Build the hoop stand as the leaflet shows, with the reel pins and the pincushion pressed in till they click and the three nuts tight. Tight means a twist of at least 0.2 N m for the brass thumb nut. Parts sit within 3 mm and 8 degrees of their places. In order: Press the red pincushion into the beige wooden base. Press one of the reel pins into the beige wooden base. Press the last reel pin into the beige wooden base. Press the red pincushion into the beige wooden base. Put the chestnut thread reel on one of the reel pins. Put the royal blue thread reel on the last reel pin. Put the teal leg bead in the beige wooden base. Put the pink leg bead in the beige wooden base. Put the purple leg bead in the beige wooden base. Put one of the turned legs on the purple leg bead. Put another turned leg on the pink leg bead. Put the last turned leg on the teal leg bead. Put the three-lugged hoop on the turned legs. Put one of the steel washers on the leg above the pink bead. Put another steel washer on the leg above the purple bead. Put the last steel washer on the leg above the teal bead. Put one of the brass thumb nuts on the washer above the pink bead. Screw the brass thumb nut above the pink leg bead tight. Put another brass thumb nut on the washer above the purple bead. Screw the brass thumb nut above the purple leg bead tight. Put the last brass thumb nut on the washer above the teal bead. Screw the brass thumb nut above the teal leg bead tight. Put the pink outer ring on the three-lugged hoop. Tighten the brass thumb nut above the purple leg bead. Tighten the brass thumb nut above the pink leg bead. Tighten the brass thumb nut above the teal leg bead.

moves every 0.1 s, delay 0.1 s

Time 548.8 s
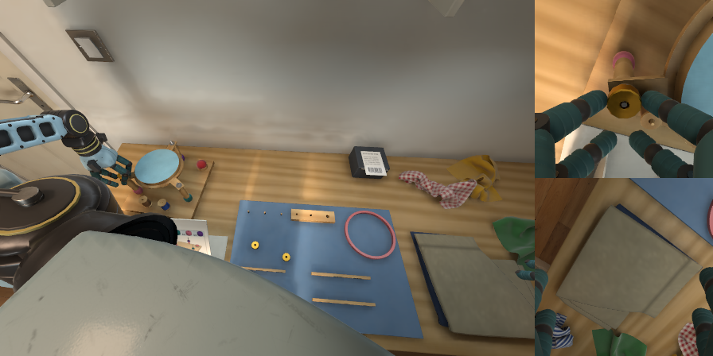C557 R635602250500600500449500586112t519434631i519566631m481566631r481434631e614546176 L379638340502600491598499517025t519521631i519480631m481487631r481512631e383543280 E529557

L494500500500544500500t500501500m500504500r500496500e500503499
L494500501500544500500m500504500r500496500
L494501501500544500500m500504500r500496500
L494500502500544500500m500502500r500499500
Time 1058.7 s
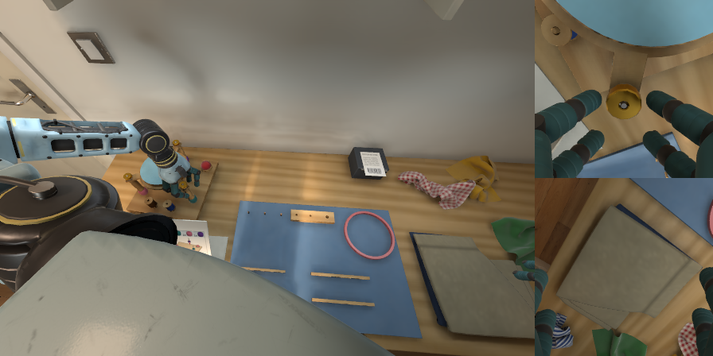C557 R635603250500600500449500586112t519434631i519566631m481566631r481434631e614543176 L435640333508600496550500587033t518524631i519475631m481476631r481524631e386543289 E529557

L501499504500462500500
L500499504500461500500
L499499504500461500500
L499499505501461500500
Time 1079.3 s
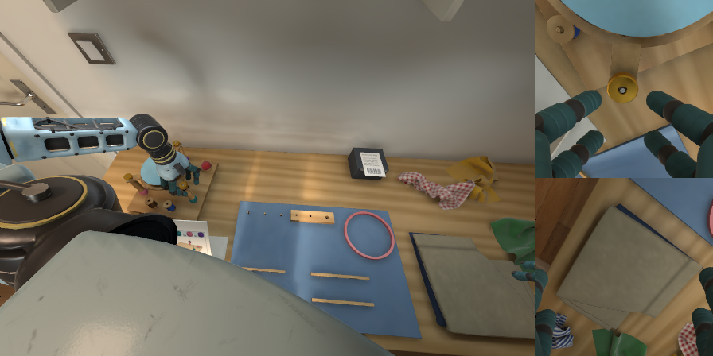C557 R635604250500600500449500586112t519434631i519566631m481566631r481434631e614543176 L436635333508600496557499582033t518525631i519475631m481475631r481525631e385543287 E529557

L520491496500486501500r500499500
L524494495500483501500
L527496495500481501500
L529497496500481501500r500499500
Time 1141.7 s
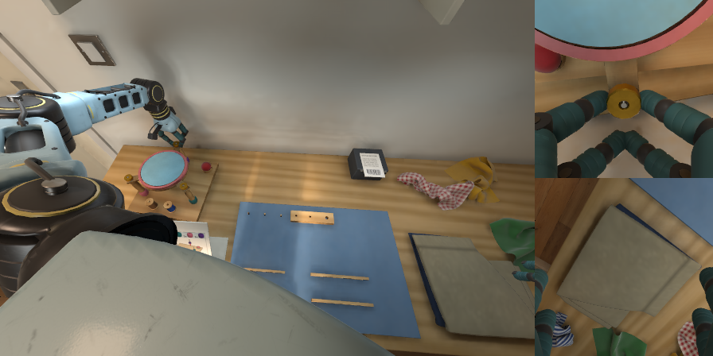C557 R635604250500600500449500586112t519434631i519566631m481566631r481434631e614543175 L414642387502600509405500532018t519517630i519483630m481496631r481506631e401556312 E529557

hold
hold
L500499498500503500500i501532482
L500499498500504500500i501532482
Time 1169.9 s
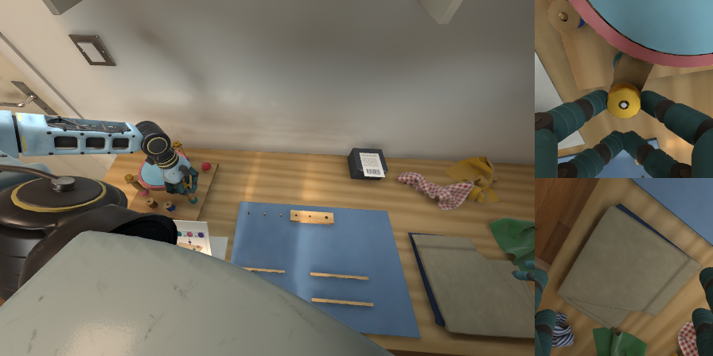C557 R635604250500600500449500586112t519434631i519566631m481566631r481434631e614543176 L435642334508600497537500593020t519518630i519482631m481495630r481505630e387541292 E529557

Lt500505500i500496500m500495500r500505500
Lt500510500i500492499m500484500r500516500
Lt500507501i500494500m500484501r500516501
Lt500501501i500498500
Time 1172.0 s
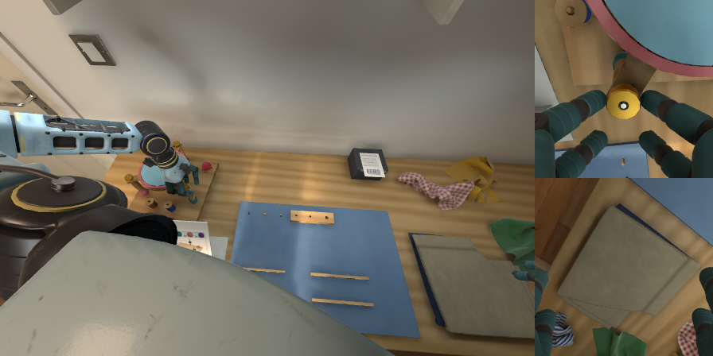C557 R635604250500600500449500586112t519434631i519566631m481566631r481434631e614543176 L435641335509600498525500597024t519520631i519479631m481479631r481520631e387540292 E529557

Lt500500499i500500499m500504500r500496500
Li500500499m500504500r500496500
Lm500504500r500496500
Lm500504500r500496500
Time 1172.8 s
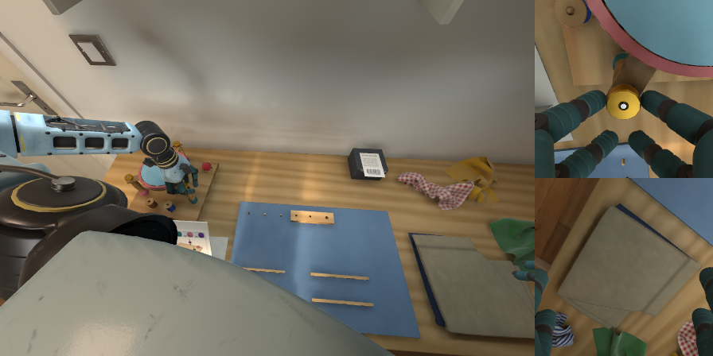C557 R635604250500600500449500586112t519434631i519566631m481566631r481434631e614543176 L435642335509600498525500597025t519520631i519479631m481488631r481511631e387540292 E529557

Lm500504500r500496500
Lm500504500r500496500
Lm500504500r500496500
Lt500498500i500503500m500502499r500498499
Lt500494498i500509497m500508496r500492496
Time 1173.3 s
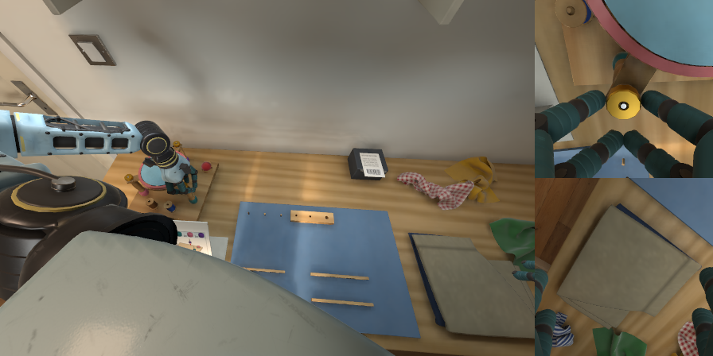C557 R635604250500600500449500586112t519434631i519566631m481566631r481434631e614543176 L435641335509600498525500597024t519520631i519479631m481493631r481507631e387540292 E529557

Lt500496500i500504500m500503500r500497500
Lt500499500m500503499r500497499
Lt500495498i500509497m500510495r500490495
Lt500487495i500521491m500521488r500479488
L499500499t500479490i500531483m500530479r500470479
Lt500479490i500532483m500531478r500469478
Li500532483
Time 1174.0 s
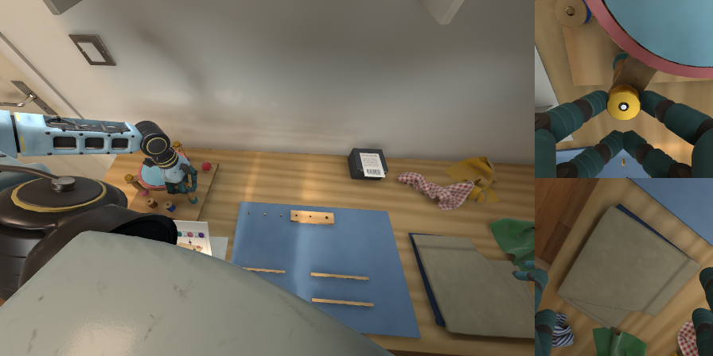C557 R635604250500600500449500586112t519434631i519566631m481566631r481434631e614543176 L435642335509600498525500597019t519517630i519482630m481495630r481505630e387540292 E529557

hold
Lt500485494i500525489m500524485r500476485
Lt500491498i500515495m500515492r500484492
Lt500492498i500514495m500515493r500485493
Li500515495
Lr500485492
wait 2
L500500498500504499500
L500500498500507499500
L500500498500507500500
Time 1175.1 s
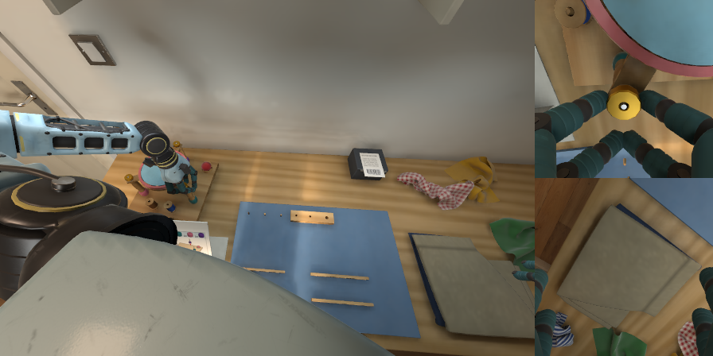C557 R635604250500600500449500586112t519434631i519566631m481566631r481434631e614543176 L435642335509600498527500596020t519518630i519481630m481494631r481505631e387540292 E529557

Lt499490497i500517494m500517491r500483491
Lt499487495i500520491m500520488r500480488
Lt499485494i500523490m500523486r500477486
Lt500483493i500526488m500526484r500474483
Lt500480491i500531484m500530479r500470479
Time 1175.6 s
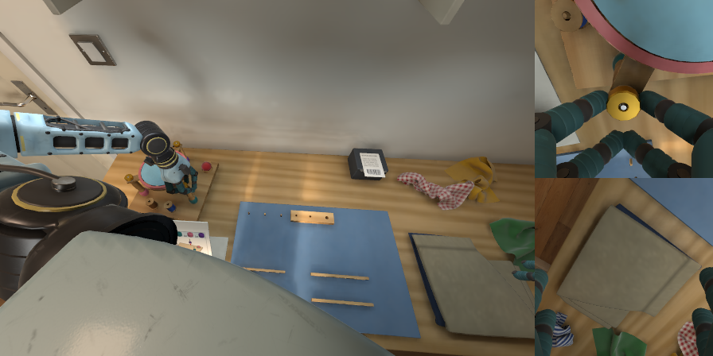C557 R635604250500600500449500586112t519434631i519566631m481566631r481434631e614543176 L435642335509600497532500595019t519517630i519482630m481495631r481505631e387540292 E529557

L500499498500502500500t500479491i500532483m500531478r500469478
L500499498500505500500
hold
hold
hold
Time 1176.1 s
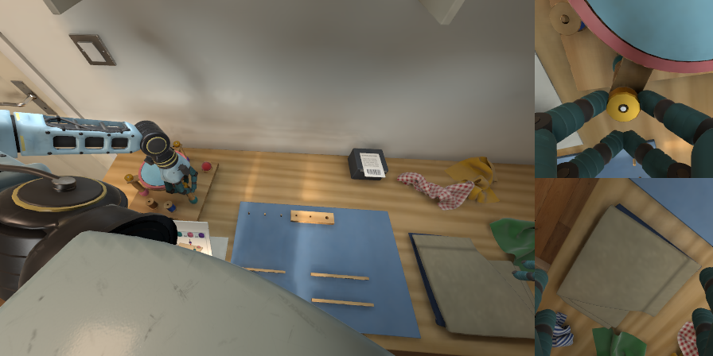C557 R635604250500600500449500586112t519434631i519566631m481566631r481434631e614543176 L435642334508600497535500594018t519517630i519482630m481495630r481505631e387540292 E529557

Lt499485494i500525489m500524485r500476485
Lt500495498i500509497m500509496r500491496
Lt500501500i500499500m500499500r500501500
Lt500503500i500497500m500497500r500503500
Lt500504500i500495500m500495500r500505500
Lt500510501i500490500m500483500r500518500
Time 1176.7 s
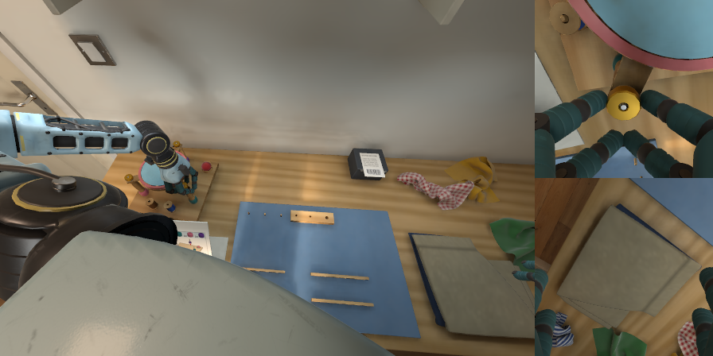C557 R635604250500600500449500586112t519434631i519566631m481566631r481434631e614543176 L435642334508600497536500593024t519520630i519479631m481492631r481507631e387540292 E529557

Li500492500
Lt499503501i500498500
Lt499498500i500502500
hold
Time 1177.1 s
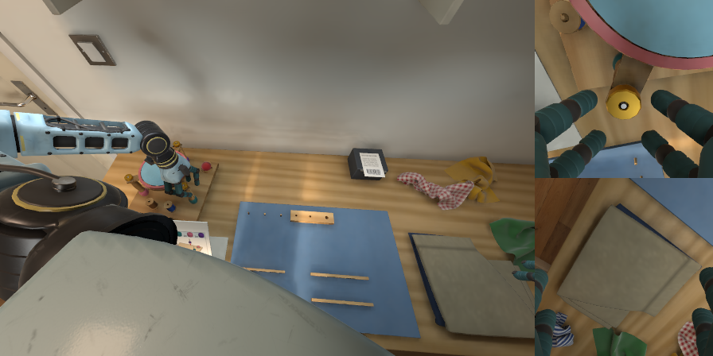C557 R635604250500600500449500586112t519434631i519566631m481566631r481434631e614543176 L435642334508600497536500593039t519528631i519473631m481477631r481523631e387540292 E529557

Lt500498500m500499500
Lm500499500
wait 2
L500499498500503500500
L500499498500506500500
L499499498501507500500
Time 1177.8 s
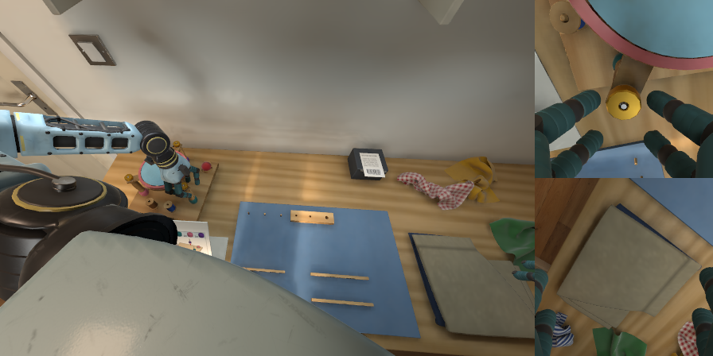C557 R635604250500600500449500586112t519434631i519566631m481566631r481434631e614543176 L435641334508600497537500593034t519525631i519475631m481475631r481525631e387540292 E529557

L499500498501507499500
L500500498500505499500
hold
hold
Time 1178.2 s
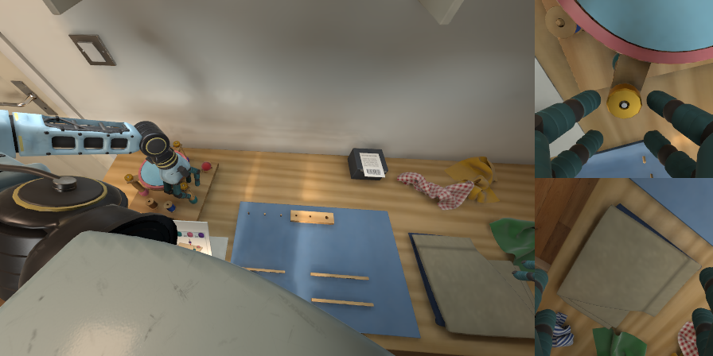C557 R635604250500600500449500586112t519434631i519566631m481566631r481434631e614543176 L435641334509600497544499590034t519525631i519475631m481475631r481525631e387540292 E529557

hold
L499499500
Le499503498
hold
hold
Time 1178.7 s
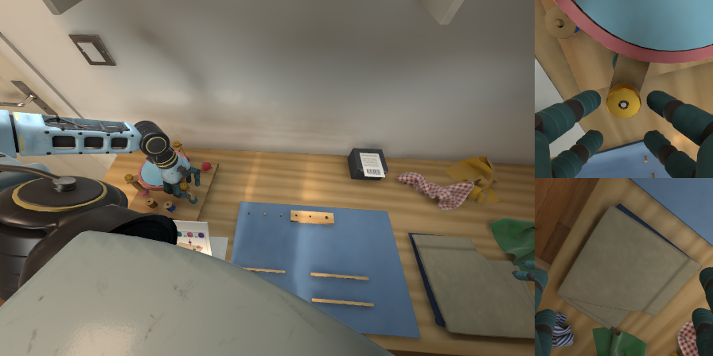C557 R635604250500600500449500586112t519434631i519566631m481566631r481434631e614543176 L435641334509600496545500589034t519525631i519475631m481475631r481525631e387540292 E529557

hold
hold
Lt500495500i500504500m500505500r500494500
hold
Lt500495500i500504500m500505500r500494500
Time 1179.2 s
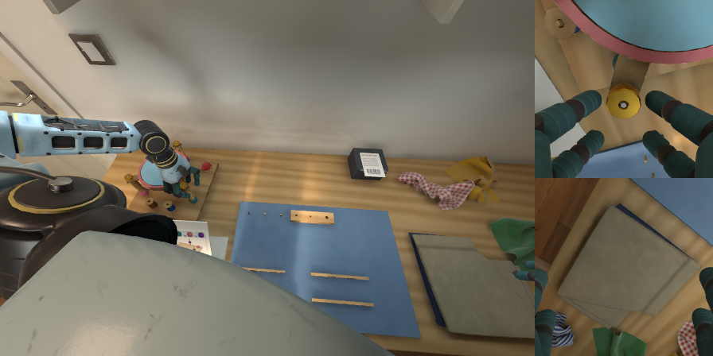C557 R635603250500600500449500586112t519434631i519566631m481566631r481434631e614543176 L435641334509600496545500589030t519522631i519476631m481477631r481522631e387541291 E529557

Lt500495500i500504500m500505500r500494500
Lt500495500i500504500m500505500r500494500
Lt500499500i500504500m500505500r500494500
Lt500501500i500499500m500505500r500494500
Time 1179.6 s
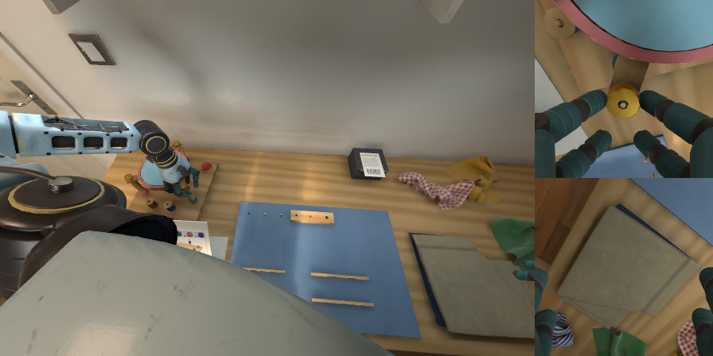C557 R635603250500600500449500586112t519434631i519566631m481566631r481434631e614543176 L435641334509600496545500589022t519518632i519480631m481483631r481515631e387540291 E529557

Lm500505500r500494500
Lm500505500r500494500
Lm500505500r500494500
Lm500505500r500495500
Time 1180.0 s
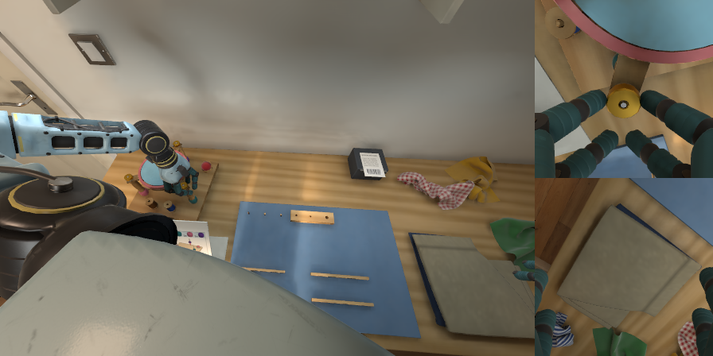C557 R635603250500600500449500586112t519434631i519566631m481566631r481434631e614543176 L435641334509600496545500589025t519520632i519479631m481489631r481508631e387540291 E529557

Lm500505500
Lm500505500
Lt500494498i500506498m500505497r500494497
Lt500491497i500512497m500510495r500488494
Lt500488496i500515495m500514492r500484491
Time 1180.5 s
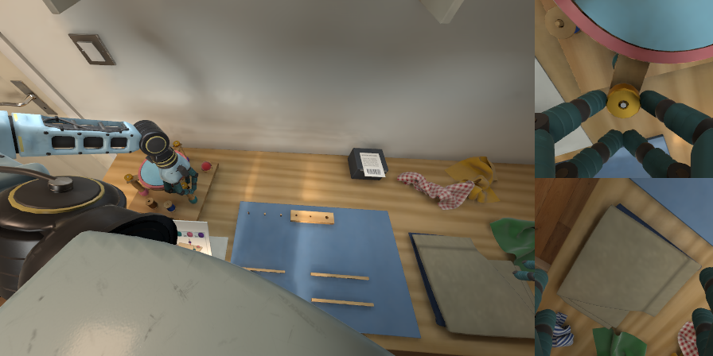C557 R635603250500600500449500586112t519434631i519566631m481566631r481434631e614543176 L435641334509600496545500589022t518518631i519480630m481493631r481505631e387540291 E529557

Lt500490496r500485492
hold
hold
Lt500485494i500522491m500521488r500478487
Lt500478490i500532484m500530480r500469478
Li500532483m500530479
Lr500469478
Li500532483
Lm500530479
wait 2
L499499498500504500500
L499499497500508500500
L499499498501507500500
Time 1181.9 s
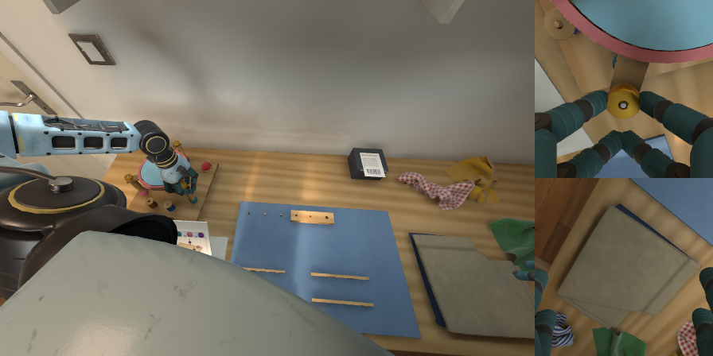C557 R635603250500600500449500586112t519434631i519566631m481566631r481434631e614543176 L435641334509600496547500588018t518517630i519482630m481494630r481503631e387541291 E529557

hold
hold
hold
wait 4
L499498498500503501500
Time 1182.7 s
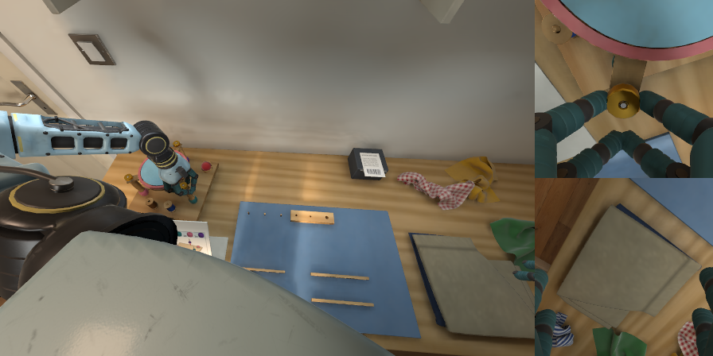C557 R635603250500600500449500586112t519434631i519566631m481566631r481434631e614543176 L435641333509600496551499586018t519517630i519482630m481494630r481503631e387540291 E529557

L499498498500506501500
hold
L499498499500503500500
hold
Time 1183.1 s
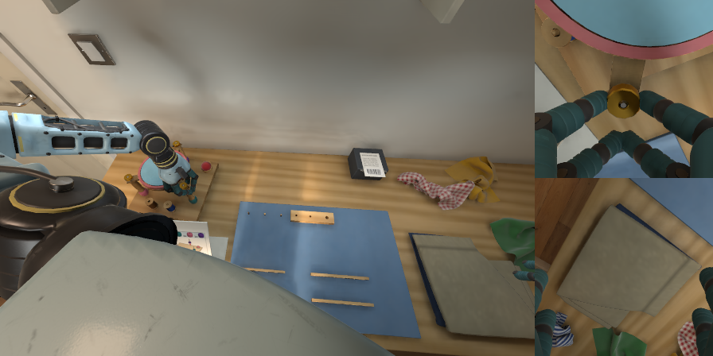C557 R635603250500600500449500586112t519434631i519566631m481566631r481434631e614543176 L435641333508600495556500583018t519517630i519482630m481494630r481503631e387540291 E529557

hold
hold
L500499499500503500500
L499499498500506500500
hold
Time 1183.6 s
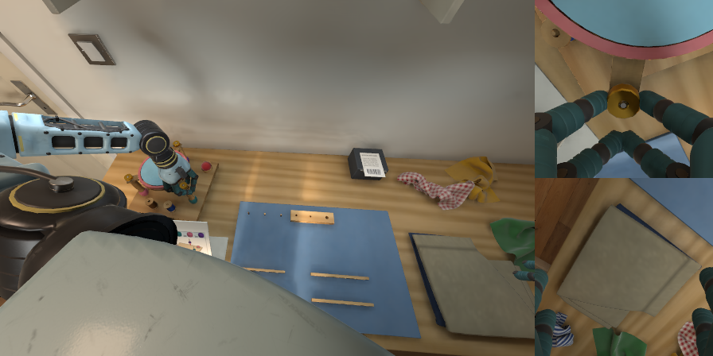C557 R635603250500600500449500586112t519434631i519566631m481566631r481434631e614543176 L435641333508600495557500582018t519517630i519482630m481494630r481503631e387540291 E529557

hold
hold
L500499499501503500500
L499499499501505500500
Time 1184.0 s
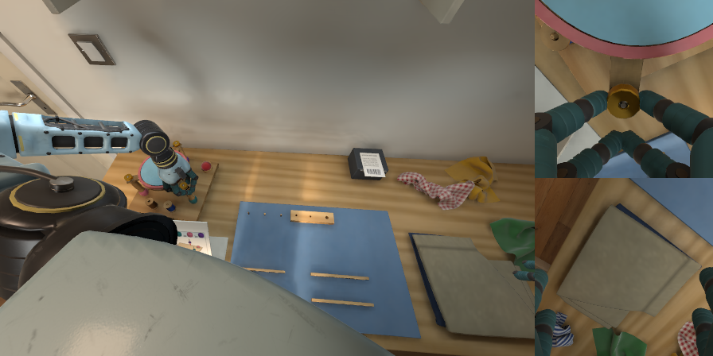C557 R635603250500600500449500586112t519434631i519566631m481566631r481434631e614543176 L435641333508600494560500580018t519517630i519482630m481494630r481503631e387540291 E529557

hold
L500499500500503500500
L500499500
hold
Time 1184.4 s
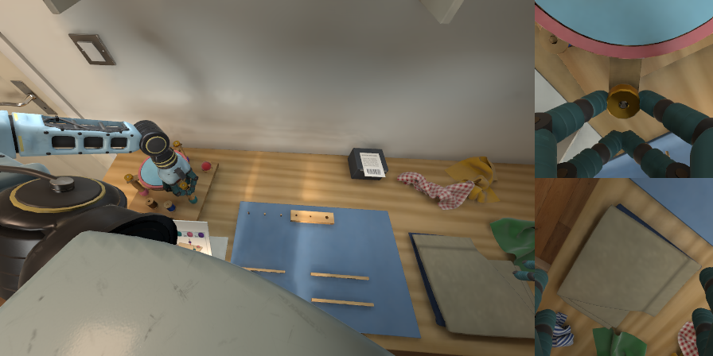C557 R635603250500600500449500586112t519434631i519566631m481566631r481434631e614543176 L435641333508600495563499578018t519517630i519482630m481494630r481503631e387540291 E529557

hold
Lt500483493i500525488m500524485r500476484
Lt500494498i500509497m500509496r500491496
Lt500501500i500499500m500499500r500501500
Lt500503500i500497500m500497500r500503500
Lt500505500i500496500m500495500r500505500
L499499499500500500500t499511500i500490500m500485500r500519500
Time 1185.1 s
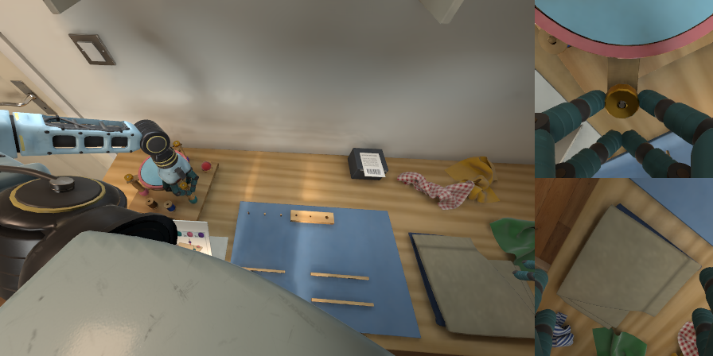C557 R635603250500600500449500586112t519434631i519566631m481566631r481434631e614543176 L435641333508600494564500577023t519518631i519479631m481491631r481506631e387540292 E529557

Lt499507500m500485500
Lt499502500i500497500
Li500503500
hold
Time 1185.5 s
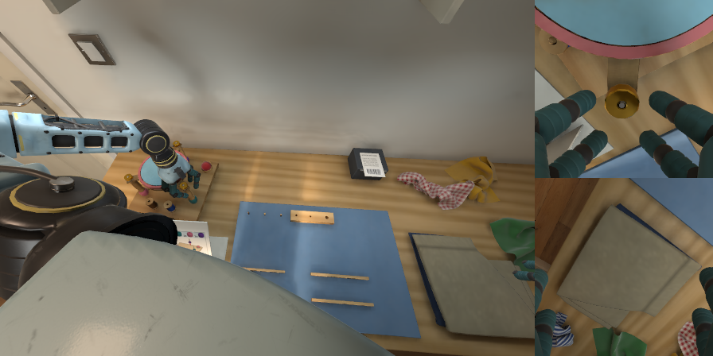C557 R635603250500600500449500586112t519434631i519566631m481566631r481434631e614543176 L435641333507600494564500577039t518526631i519471631m481477631r481522631e387540291 E529557

hold
L500500499500496500500
L500500500500491500500
L501500500500485500500
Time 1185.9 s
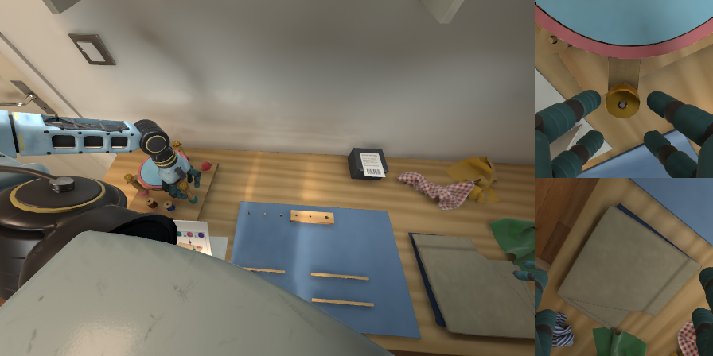C557 R635603250500600500449500586112t519434631i519566631m481566631r481434631e614543176 L435641333508600495562500579034t518525631i519475631m481475631r481525631e387540291 E529557

L501501501500482500500
L501500501500482500500
L500500500500486500500
L500499500500491500500
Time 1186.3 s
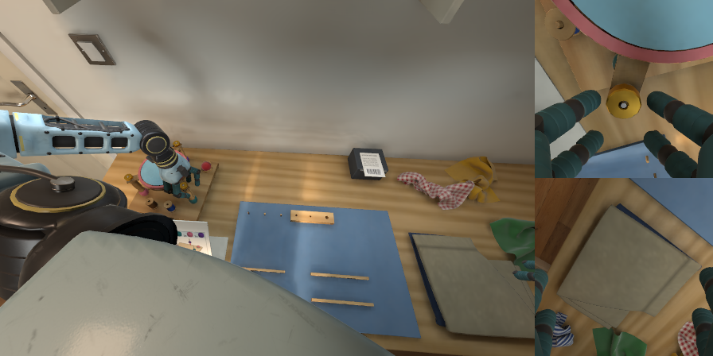C557 R635603250500600500449500586112t519434631i519566631m481566631r481434631e614543176 L435641334509600496544500590034t518525631i519475631m481475631r481525631e387540292 E529557

hold
hold
hold
Lt500496501i500505500m500504500r500495500
hold
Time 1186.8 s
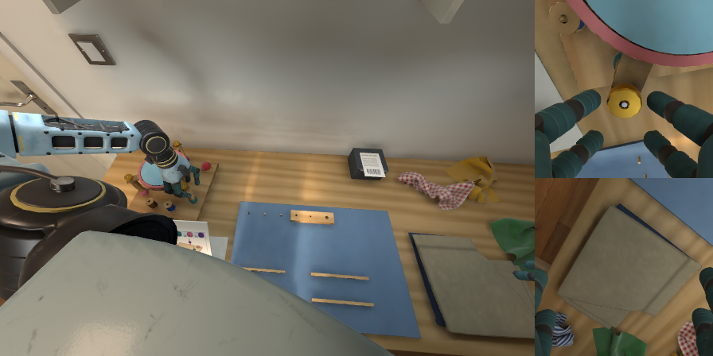C557 R635603250500600500449500586112t519434631i519566631m481566631r481434631e614543176 L435641334509600496539500592034t518525631i519475631m481475631r481525631e387540291 E529557

Lt500496500i500505500m500504500r500495500
Lt500494500i500505500m500504500r500495500
Li500505500m500504500r500495500
Lt501500500i500501500m500504500r500495500
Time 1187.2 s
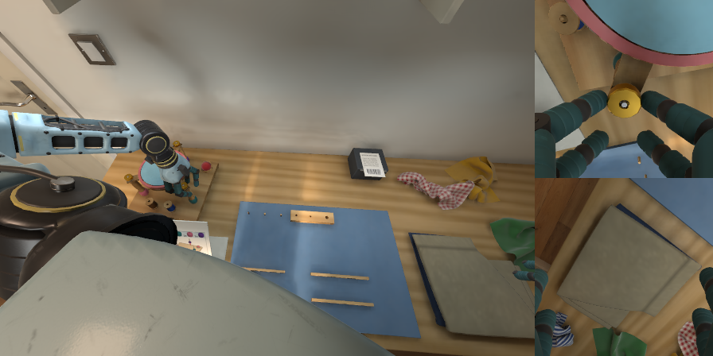C557 R635603250500600500449500586112t519434631i519566631m481566631r481434631e614543176 L435641334509600496539500592023t518519631i519480631m481480631r481518631e387540291 E529557

Li500499500m500504501r500495500
Lm500504501r500495500
Lm500505500r500495500
Li500501500m500506500r500495500
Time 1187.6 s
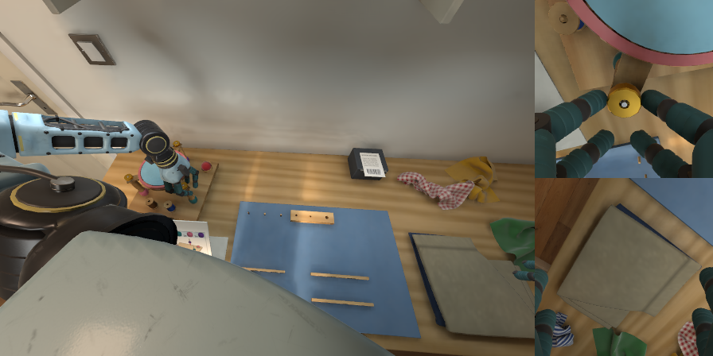C557 R635603250500600500449500586112t519434631i519566631m481566631r481434631e614543176 L435641334509600496539500592025t519520631i519479631m481485632r481512631e387540291 E529557

Lm500506500r500495500
Lm500506500r500495500
Lm500506500r500495500
Lt499497499i500504499m500503499r500497499
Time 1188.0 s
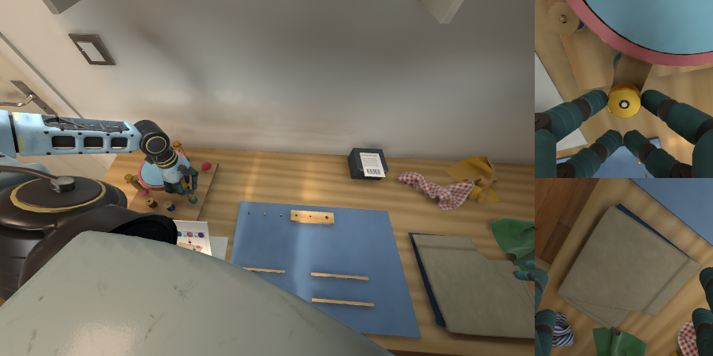C557 R635603250500600500449500586112t519434631i519566631m481566631r481434631e614543176 L435641334509600496539500592024t519520631i519480632m481492631r481507631e387540291 E529557

Lt499494498i500510497m500507496r500493496
Lt500490497i500515495m500512493r500488493
Lt500490497i500515495m500513493r500487493
Li500515494m500513493
Lt500490497
hold
Lt500493497i500511496m500510495r500490495
Lt500498500i500504499m500503499r500497499
Lt500501500i500499500m500499500r500501500
Lt500503500i500497500m500497500r500503500
L500500499t500505500i500495500m500495500r500505500
Lt500510500i500491500m500484500r500517500
Lt500506500i500495500r500516500
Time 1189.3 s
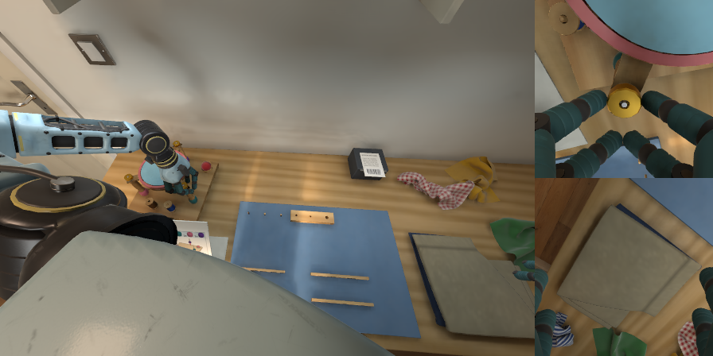C557 R635603250500600500449500586112t519434631i519566631m481566631r481434631e614543176 L435641334509600496539500592027t518522631i519479631m481491631r481508631e387540291 E529557

Lt501500500i500499500r500513500
Lt500497500m500494500
hold
hold
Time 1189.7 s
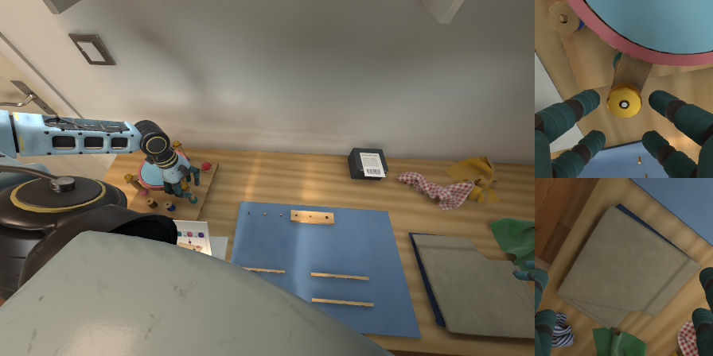C557 R635603250500600500449500586112t519434631i519566631m481566631r481434631e614543176 L435641334509600496539500592035t519526631i519474631m481476631r481524631e387540292 E529557

Lt500495500i500505500m500504500r500496500
hold
Lt500495500i500505500m500505500r500496500
Lt500495500i500505500m500504500r500496500
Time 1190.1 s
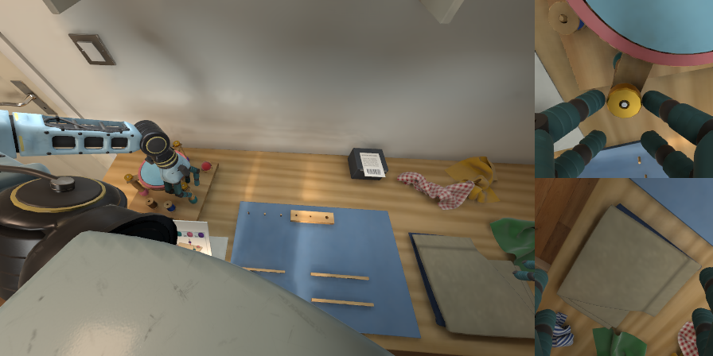C557 R635603250500600500449500586112t519434631i519566631m481566631r481434631e614543176 L435641334509600496539500592026t518521631i519479631m481478631r481522631e387540292 E529557

Lt500495500i500505500m500504500r500496500
Lt500501500i500501500m500504500r500496500
Lm500504500r500496500
Lm500504500r500496500
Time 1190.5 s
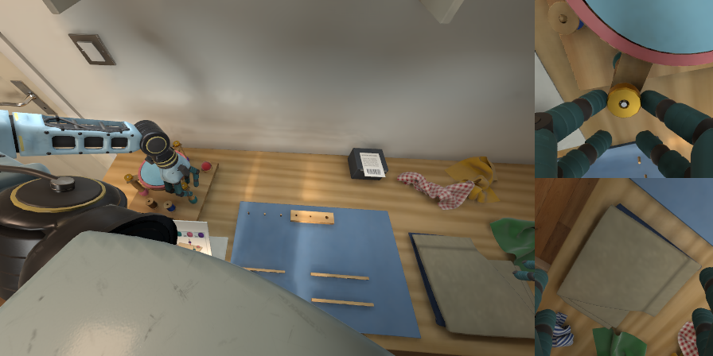C557 R635603250500600500449500586112t519434631i519566631m481566631r481434631e614543176 L435641334509600496539500592024t518520632i519480632m481483631r481517631e387540291 E529557

Lm500504500r500496500
Lm500504500r500496500
Lm500504500r500496500
Lm500504500r500496500
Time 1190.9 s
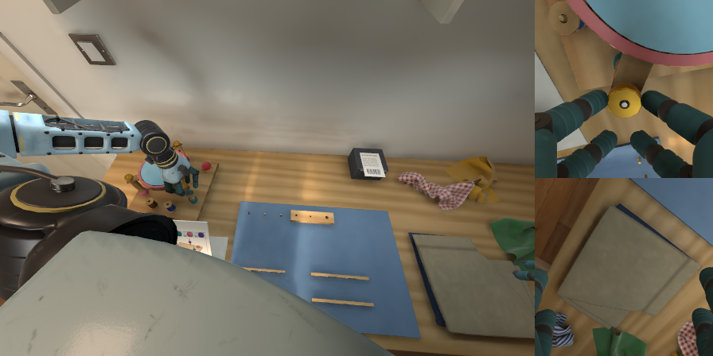C557 R635603250500600500449500586112t519434631i519566631m481566631r481434631e614543176 L435641334509600496539500592024t518521631i519480632m481488631r481513631e387540292 E529557

Lm500504500r500496500
Lm500504500r500496500
Lm500504500r500496500
Lm500504500r500496500
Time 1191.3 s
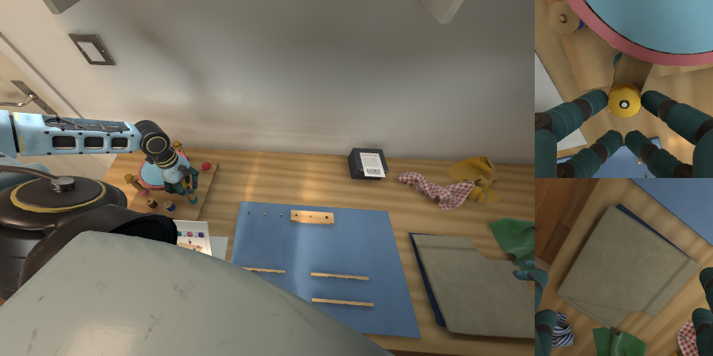C557 R635603250500600500449500586112t519434631i519566631m481566631r481434631e614543176 L435641334509600496539500592024t518521631i519480632m481492631r481508631e387540292 E529557

Lt500497499i500505498m500503499r500498499
Lt500493498i500511496m500507496r500493496
Lt500490497i500516494m500512493r500488493
Li500516494m500512493r500487493
Lt500489496i500519493m500515492r500485492
Lt500482492i500529486m500524485r500476485
Lt500479490i500534482m500529480r500471480
Lt500479490i500534481
hold
L499499499501500500500
hold
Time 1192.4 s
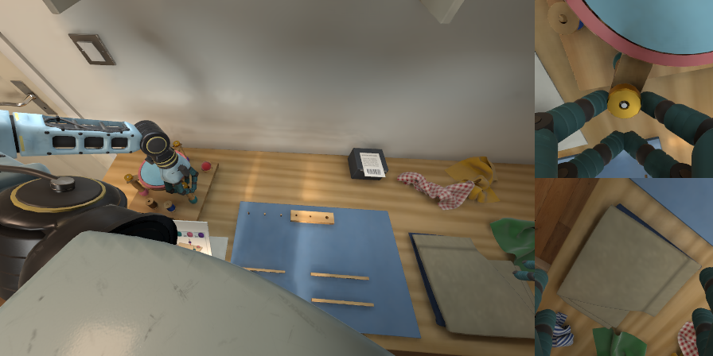C557 R635603250500600500449500586112t519434631i519566631m481566631r481434631e614543176 L435641334509600496539500592019t518517630i519483631m481495630r481505630e387540291 E529557

hold
hold
L499499498500506500500
L499498497500512500500
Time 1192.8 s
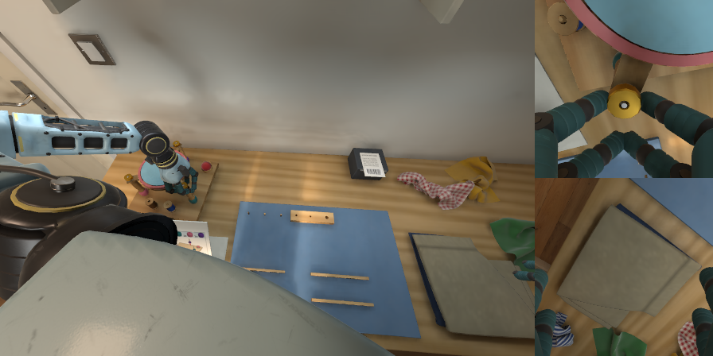C557 R635603250500600500449500586112t519434631i519566631m481566631r481434631e614543176 L435641334509600497540499592019t518517630i519483631m481495630r481505630e387540291 E529557

L499498497500511500500
hold
hold
hold
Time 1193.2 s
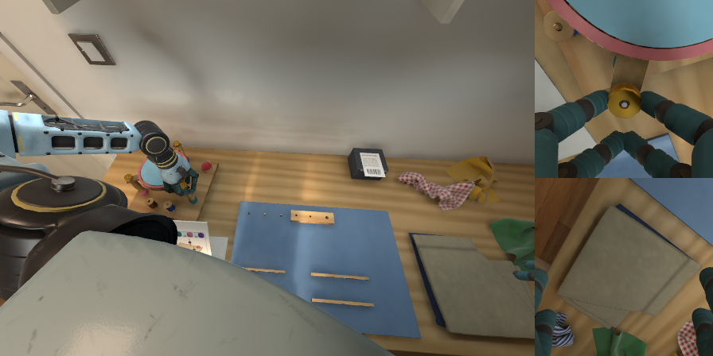C557 R635603250500600500449500586112t519434631i519566631m481566631r481434631e614543176 L435641333508600496550500587018t518517630i519483631m481495630r481505630e387540291 E529557

L500499499500504500500
L500499499500507500500
L500499499501507500500
hold
hold
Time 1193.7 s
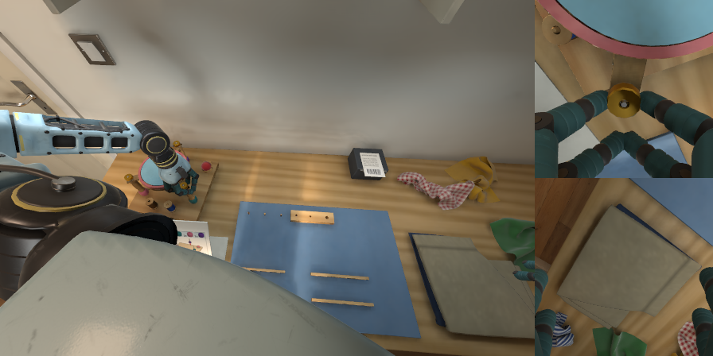C557 R635603250500600500449500586112t519434631i519566631m481566631r481434631e614543176 L435641333508600495555500584018t519517630i519483631m481495630r481505630e387540292 E529557

hold
L499499499500503500500
L499499499500506500500
hold
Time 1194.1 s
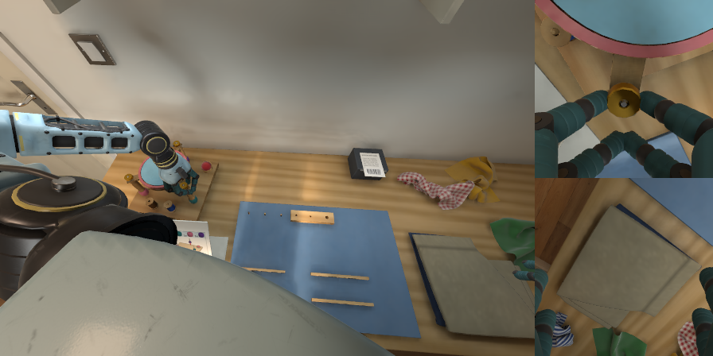C557 R635603250500600500449500586112t519434631i519566631m481566631r481434631e614543176 L435641333508600495557499582018t519517630i519483631m481495630r481505630e387540292 E529557

hold
hold
L499499499500504500500
L499499498500506500500
